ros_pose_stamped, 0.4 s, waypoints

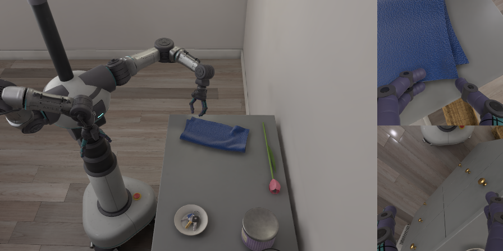R 268 -74 181, 0 0 -100, 0 100 0, 83, tips 0 -50 96, 8 49 97, -8 49 97. L 271 372 38, 21 -47 -86, -97 -22 -12, 29, tips 0 21 97, 8 -19 97, -8 -19 97. Camera 1026 -302 1009, -54 44 -72, 67 74 -4
right_pose: {position: {x: 0.2678, y: -0.0744, z: 0.1808}, orientation: {x: -0.001, y: 1.000, z: 0.000, w: 0.000}}
right_gripper: {position: 0.0832}
right_thumb: {thumb_x: 0.0000, thumb_y: -0.0498, thumb_z: 0.0961}
right_index: {index_x: 0.0076, index_y: 0.0490, index_z: 0.0969}
right_middle: {middle_x: -0.0076, middle_y: 0.0490, middle_z: 0.0969}
left_pose: {position: {x: 0.2708, y: 0.3719, z: 0.0378}, orientation: {x: 0.744, y: -0.611, z: 0.241, w: 0.119}}
left_gripper: {position: 0.0288}
left_thumb: {thumb_x: 0.0000, thumb_y: 0.0207, thumb_z: 0.0965}
left_index: {index_x: 0.0076, index_y: -0.0193, index_z: 0.0968}
left_middle: {middle_x: -0.0076, middle_y: -0.0195, middle_z: 0.0969}

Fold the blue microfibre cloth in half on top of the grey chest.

right_pose: {position: {x: 0.2680, y: -0.0745, z: 0.1807}, orientation: {x: -0.001, y: 1.000, z: 0.000, w: 0.000}}
left_pose: {position: {x: 0.2766, y: 0.3624, z: 0.0143}, orientation: {x: 0.736, y: -0.619, z: 0.242, w: 0.126}}
left_gripper: {position: 0.0287}
left_thumb: {thumb_x: 0.0000, thumb_y: 0.0205, thumb_z: 0.0965}
left_index: {index_x: 0.0076, index_y: -0.0199, index_z: 0.0967}
left_middle: {middle_x: -0.0076, middle_y: -0.0194, middle_z: 0.0970}
